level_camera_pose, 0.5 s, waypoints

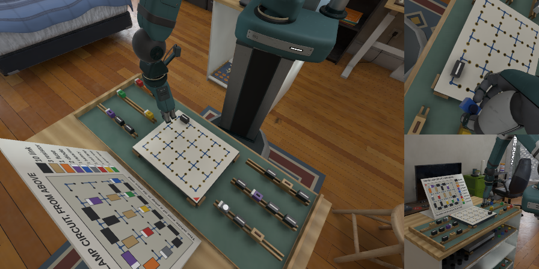R -113 493 458, -31 80 51, 41 60 -68, 10, tips 17 49 121, 23 73 100, 5 75 105. Base. Camera 599, 4 83 56, 100 -5 0
R472623364469580551541560432010t500500500i500500500m500500500 B500500500

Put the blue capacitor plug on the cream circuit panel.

R476623361457580542557560444000t502512494i500498500m500499500
